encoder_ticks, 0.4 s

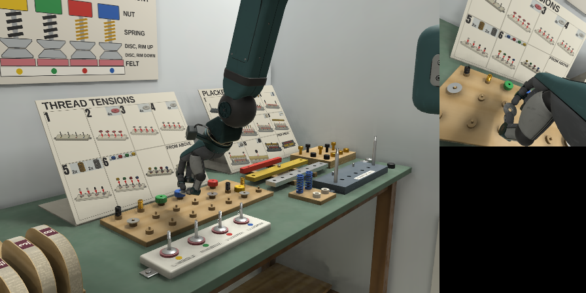R joints -4 66 97 -21 22, 649 65 62, 5 23 -97, 97 -24 -1, 10, tips 18 29 107, 18 63 109, 7 43 68. Torso joints 801. Camera -17 574 341, 72 -66 -20, -68 -74 0
2006,2797,3151,1804,2299,10,18,29,107,18,63,109,7,43,68,801

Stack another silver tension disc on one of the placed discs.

1992,2727,3364,1660,2299,6,17,30,106,18,60,107,7,43,68,800
